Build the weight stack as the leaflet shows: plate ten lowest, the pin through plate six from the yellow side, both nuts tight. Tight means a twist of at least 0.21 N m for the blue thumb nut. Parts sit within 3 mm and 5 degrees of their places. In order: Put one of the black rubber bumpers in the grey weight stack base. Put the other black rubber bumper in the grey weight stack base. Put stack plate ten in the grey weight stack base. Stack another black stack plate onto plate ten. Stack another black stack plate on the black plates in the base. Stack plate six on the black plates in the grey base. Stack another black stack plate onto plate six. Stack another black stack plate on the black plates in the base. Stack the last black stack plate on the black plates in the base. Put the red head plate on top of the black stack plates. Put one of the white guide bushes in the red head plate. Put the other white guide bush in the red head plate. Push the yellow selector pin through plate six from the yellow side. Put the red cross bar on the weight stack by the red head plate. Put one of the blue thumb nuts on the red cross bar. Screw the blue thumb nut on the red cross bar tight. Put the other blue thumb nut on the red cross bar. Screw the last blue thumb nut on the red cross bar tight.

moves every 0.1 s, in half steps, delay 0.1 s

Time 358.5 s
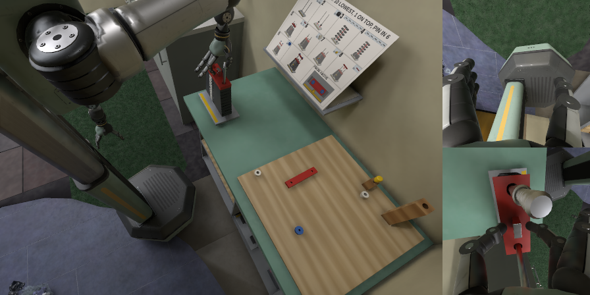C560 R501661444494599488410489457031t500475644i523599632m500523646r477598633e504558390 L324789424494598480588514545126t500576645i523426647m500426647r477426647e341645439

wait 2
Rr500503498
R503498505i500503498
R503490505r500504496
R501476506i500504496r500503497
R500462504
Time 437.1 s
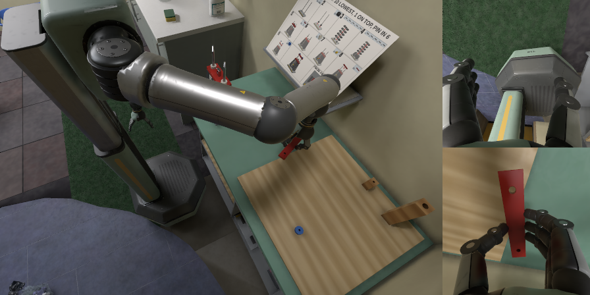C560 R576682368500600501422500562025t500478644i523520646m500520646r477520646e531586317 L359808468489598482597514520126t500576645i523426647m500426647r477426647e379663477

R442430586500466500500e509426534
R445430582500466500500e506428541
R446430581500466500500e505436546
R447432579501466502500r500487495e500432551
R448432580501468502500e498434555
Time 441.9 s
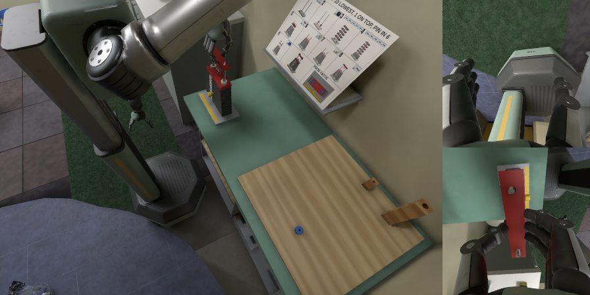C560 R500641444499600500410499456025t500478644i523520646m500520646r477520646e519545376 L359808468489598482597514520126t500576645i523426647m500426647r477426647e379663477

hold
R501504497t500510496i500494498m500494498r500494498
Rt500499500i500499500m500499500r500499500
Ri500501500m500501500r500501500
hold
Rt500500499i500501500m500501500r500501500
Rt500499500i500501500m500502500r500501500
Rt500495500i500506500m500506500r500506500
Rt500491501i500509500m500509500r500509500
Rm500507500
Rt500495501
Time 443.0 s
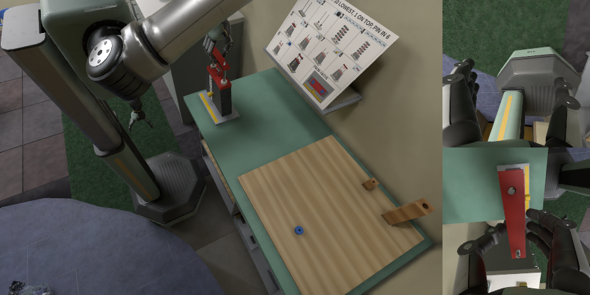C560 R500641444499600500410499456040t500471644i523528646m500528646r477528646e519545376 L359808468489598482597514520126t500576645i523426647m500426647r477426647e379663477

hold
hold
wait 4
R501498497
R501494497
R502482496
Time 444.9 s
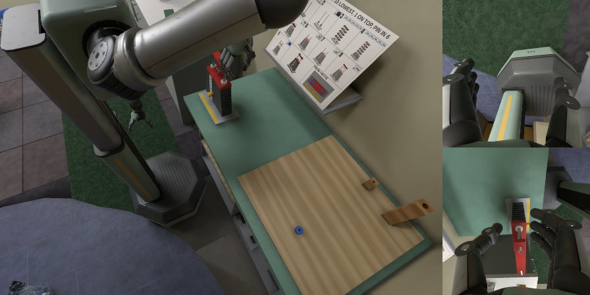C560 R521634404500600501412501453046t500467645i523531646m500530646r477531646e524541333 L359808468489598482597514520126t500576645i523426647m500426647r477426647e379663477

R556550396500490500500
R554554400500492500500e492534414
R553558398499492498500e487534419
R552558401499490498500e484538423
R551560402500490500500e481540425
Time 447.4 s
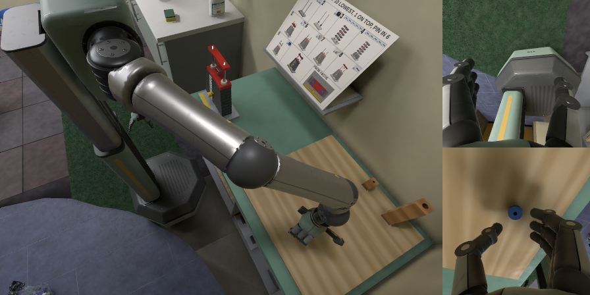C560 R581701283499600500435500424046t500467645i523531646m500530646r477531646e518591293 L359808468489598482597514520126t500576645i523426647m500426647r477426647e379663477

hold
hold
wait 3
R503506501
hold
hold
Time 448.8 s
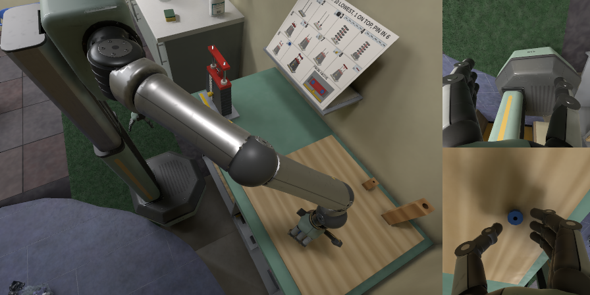C560 R581707283500600500436500423046t500467645i523531646m500530646r477531646e520595295 L359808468489598482597514520126t500576645i523426647m500426647r477426647e379663477

R503534498
R502526499
R502516499t500501500i500499500m500499500r500499500
Rt500505500i500495500m500495500r500495500
Rt500508500i500492500m500492500r500492500
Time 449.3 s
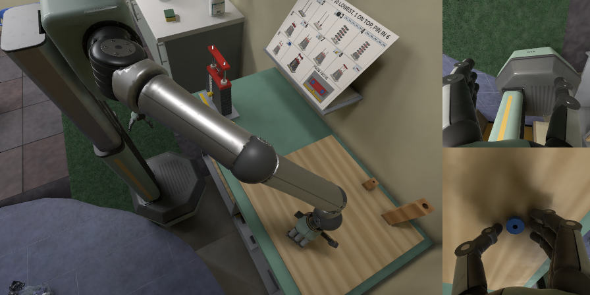C560 R582712283500600500436500423044t500468645i523530646m500529646r477530646e520599298 L359808468489598482597514520126t500576645i523426647m500426647r477426647e379663477

Rt500511500i500490500m500490500r500489500
Rt500503500i500499500m500499500r500499500
Rt500506499i500498500m500497500r500498500
Rt500509497i500497499m500495499r500497499
Rt500505498i500497499m500497499r500498499
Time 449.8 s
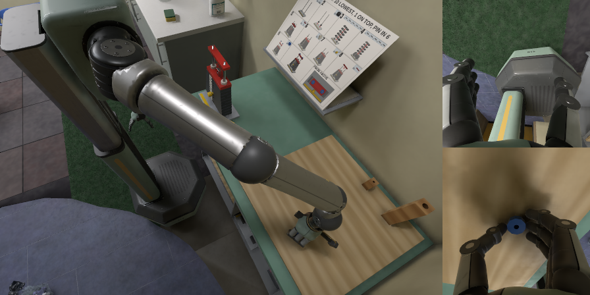C560 R582712282500600500436500423029t500477644i523523646m500523647r477522646e520599298 L359808468489598482597514520126t500576645i523426647m500426647r477426647e379663477

Rt500503499i500498500m500496499r500498500
Ri500499500m500495499
Rm500494499
Rr500499500
Rt500503500i500499500
hold
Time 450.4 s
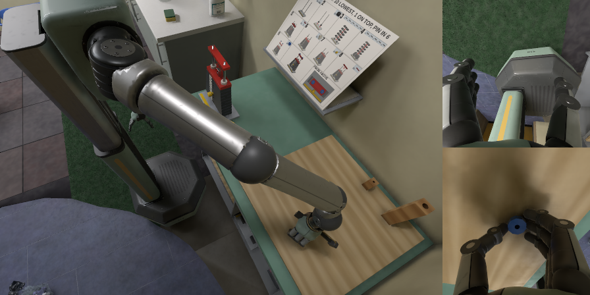C560 R582712282500600500436500423028t500478644i523520646m500523647r477520646e520599298 L359808468489598482597514520126t500576645i523426647m500426647r477426647e379663477

R502494499t500504499i500499500r500499500
R501482502500498500500t500505499i500499500m500494499r500498500
R494464518500490500500i500499500
R484452535500478500500t500505499i500499500m500493498e475456454
R473444560500464500500t500506499i500498500m500492498r500499500e464458447
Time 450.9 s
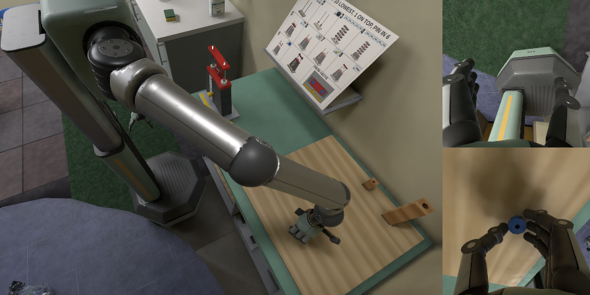C560 R580705287500600500443500418028t500478644i523519646m500524647r477519646e518592292 L359808468489598482597514520126t500576645i523426647m500426647r477426647e379663477

R464442580500454500500m500491498r500499500e468458451
R460442592500448500500t500507498i500498500r500498500
R458444597501446502500t500508497m500490497r500498499
R457446598501446502500i500498499m500489497r500498499
R454444602501444502500t500507498i500499500m500490498
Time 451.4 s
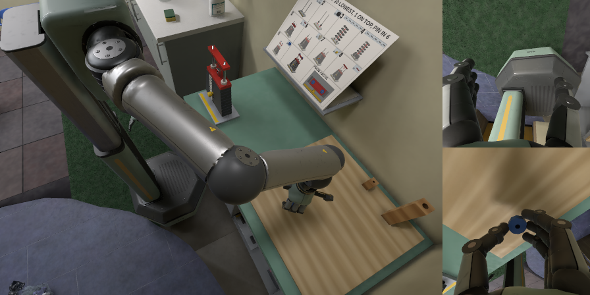C560 R568688311501600500487500401027t500479644i523517646m500524647r477516645e510584283 L359808468489598482597514520126t500576645i523426647m500426647r477426647e379663477

R454446598499444503500t500506499m500491498
R456448597499446503500m500490497e510474508
R456448597501446502500t500505498m500490497e514470515
R456448594501448502500t500504499m500491498r500501501e519472524
R455448595499446503500t500503499i500501500m500492498e526470531
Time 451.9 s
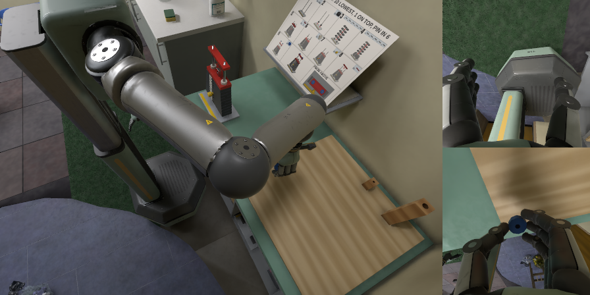C560 R555673338501600500537500407027t500479645i523516646m500524647r477516645e513578285 L359808468489598482597514520126t500576645i523426647m500426647r477426647e379663477

R455448592499446503500e528470535
R457448591501448502500r500501500e529456544
R457448591501450502500t500503499i500501500m500493498e529442552
R456446590500450500500m500492498e527432561
R455446588500450500500e523430565
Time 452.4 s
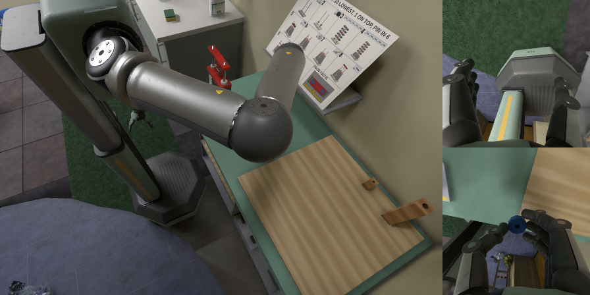C560 R543657363501600500577499436028t500478645i523517646m500524647r477518646e520565298 L359808468489598482597514520126t500576645i523426647m500426647r477426647e379663478

R457446587501448502500t500505499m500491498e519434570
R456446590499448503500i500499500r500499500e514428578
R453446593499448503500t500506498e510428587
R452448592501448502500e506440583
R451448593501446502500t500505498m500492498e501446583
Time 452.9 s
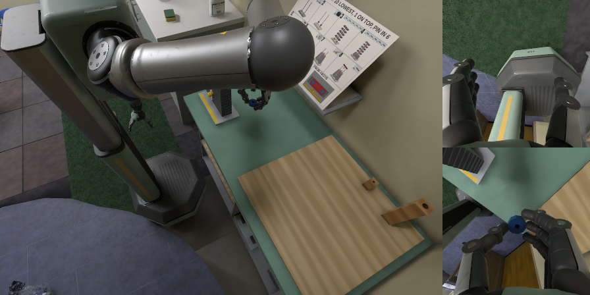C560 R530642388501600499598499479027t500478645i523517646m500523647r477517646e524548320 L359808469489598482597514520126t500576645i523426647m500426647r477426647e379663477

R450452595501446502500m500493498e487432592
R450456595501450502500t500504499i500501500r500501500e479432597
R450458595500452500500m500492497
R448464599501460502500
R447472597501470502500
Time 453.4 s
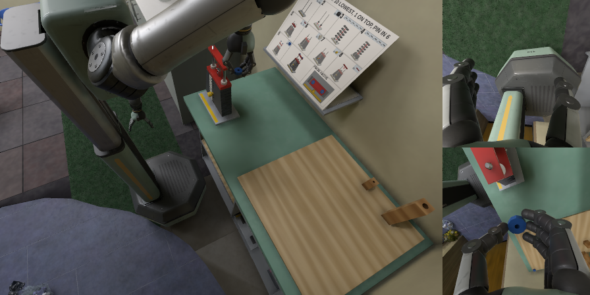C560 R516629415501600499597499524027t500478645i523518646m500523647r477518646e520534345 L359808468489598482597514520126t500576645i523426647m500426647r477426647e379663477

R446478600501482502500t500506498i500499500m500492498r500499500
R444484601502492499500t500507498m500491498
R443494600
R446502593501500502500e460494596
R454506579501500502500e462498581
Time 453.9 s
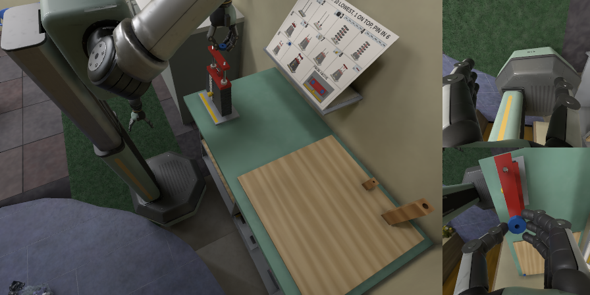C560 R501626442501600499594500533027t500479645i523517646m500523647r477517646e512532372 L359808468489598482597514520126t500576645i523426647m500426647r477426647e379663478

R467506557t500505499m500492498
R481506530
R493504511t500504499i500501500
Rr500501500
Rt500504499m500493498
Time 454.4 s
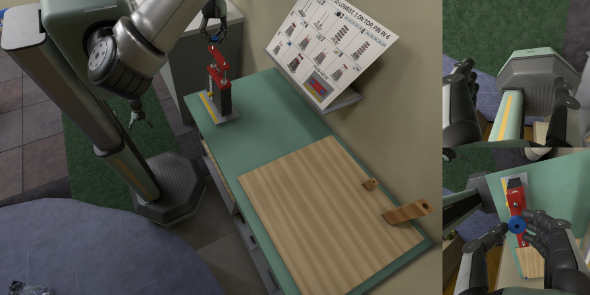C560 R495626451501600500594499533028t500478645i523517646m500523647r477517646e508533381 L359808468489598482597514520126t500576645i523426647m500426647r477426647e379663478

hold
Rm500492498
hold
hold
hold
R500500496
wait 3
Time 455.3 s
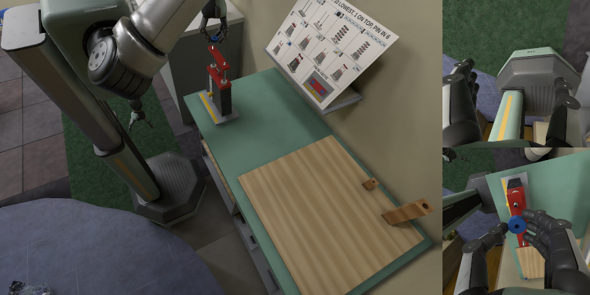C560 R495626451501600500594499533028t500478645i523518646m500523647r477518646e509533380 L359808468489598482597514520126t500576645i523426647m500426647r477426647e379663478

R499508503
R498514508502500499500
R495524515501500497500
R492530519502500496500
R492530514
R495524508
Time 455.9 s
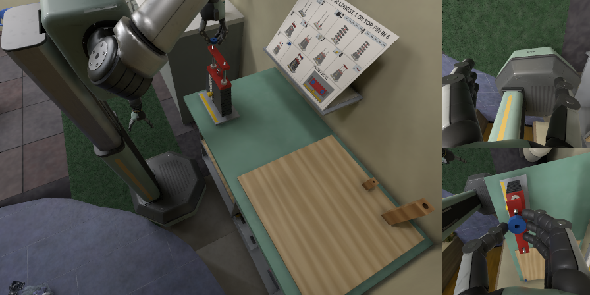C560 R494631455503600501594497533028t500478645i523518646m500523647r477518646e508536385 L359808468489598482597514520126t500576645i523426647m500426647r477426647e379663478

R498520501
R501516497
R501514497
R502514499
R502512499
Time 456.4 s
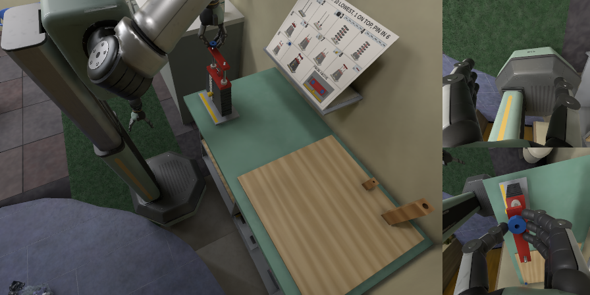C560 R493636456503600501594497533028t500478645i523518646m500523647r477518646e508538387 L359808468489598482597514520126t500576645i523426647m500426647r477426647e379663478

R501508497
hold
R501506497
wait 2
R499504498500548500500
R498504501500596500500
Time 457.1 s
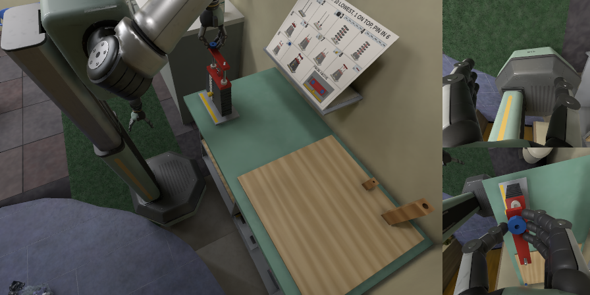C560 R494636456503600501596497529027t500478645i523518646m500523647r477518646e509539387 L359808468489598482597514520126t500576645i523426647m500426647r477426647e379663478

R499504503500614500500
R499504503500618500500e491506517
R501504502500616500500e486494515
R502504503500618500500e488496514
R504504502500616500500e488494512
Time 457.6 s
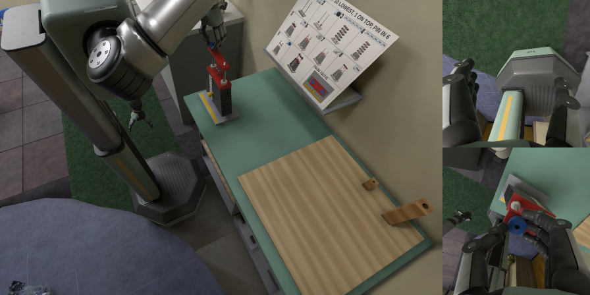C560 R493636457503600498573497432028t500478645i523518646m500523647r477518646e509542390 L359808468489598482597514520126t500576645i523426647m500426647r477426647e379663478

R504504502500618500500e493500509
R505504501500618500500e496500505
R505504501500616500500e499504503
R507502500500618500500e498500501
R507502500500618500500e504504500
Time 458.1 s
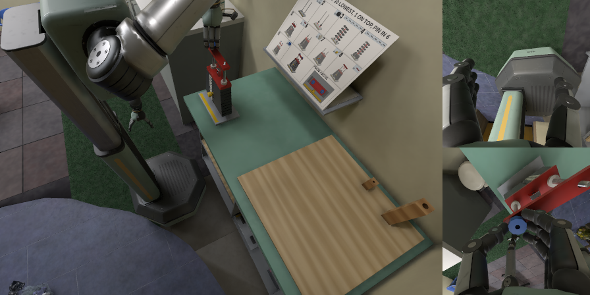C560 R494636457500600497474497403028t500479645i523518646m500524647r477518646e509543390 L359808468489598482597514520126t500576645i523426647m500426647r477426647e378663478

R508502498500618500500e502498496
R508504498500618500500e509506495
R507502496500618500500e508504493
R505502497500618500500e508504493
R505502497500618500500e509510492
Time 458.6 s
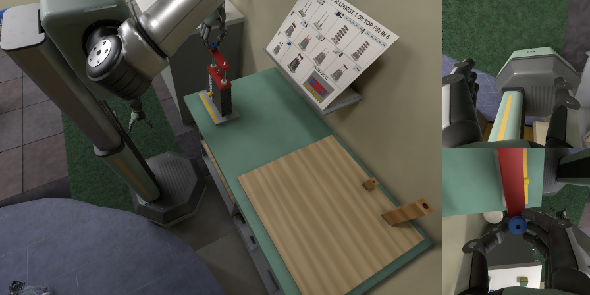C560 R495636457497600499402497478028t500479645i523518646m500524647r477518646e512545387 L359808468489598482597514520126t500576645i523426647m500426647r477426647e379663477

R505502497500616500500t500502499m500492498e507502491
R504502495500618500500
R503502493500618500500e501494495
R503502493500618500500t500503499m500491498
R501502495500616500500t500504499e495490499
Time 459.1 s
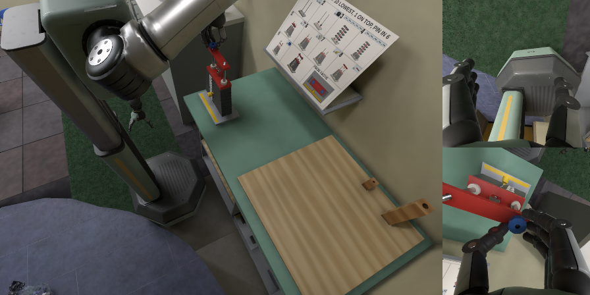C560 R495636456498600502435497576028t500479645i523518646m500524647r477518646e515547385 L359808468489598482597514520126t500576645i523426647m500426647r477426647e379663477

R501502495500616500500i500499500m500490497r500499500e494492501
R499502494499618498500t500505499e489486504
R498502497500616500500e492494507
R498502497500610500500t500503499m500494498
R500502496500570500500t500501500m500498500e497502507
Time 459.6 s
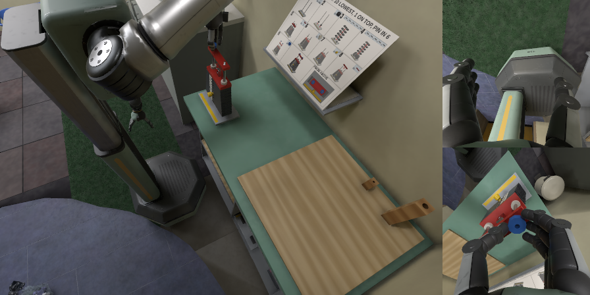C560 R494636456501600503536497593027t500478645i523517646m500523647r477517646e515547385 L359808468489598482597514520126t500576645i523426647m500426647r477426647e379663478

R501502497500524500500t500500499i500501500m500501500r500501500
Rt500499500e490486503
Ri500502500m500501500r500502500
R501502497t500499500i500502500m500501500r500502500
Rt500497500i500504500m500503500r500504500
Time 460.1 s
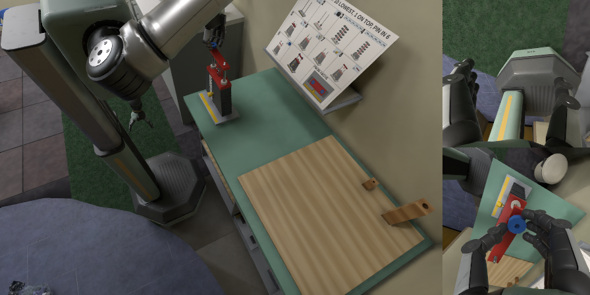C560 R494636456502600503554497584030t500477645i523518646m500524647r477518646e514545385 L359808468489598482597514520126t500576645i523426647m500426647r477426647e379663478

Rt500493500i500508501m500506500r500508501
Ri500508501m500505500r500508501
Rm500502500
Rm500499499
Ri500502500r500502500
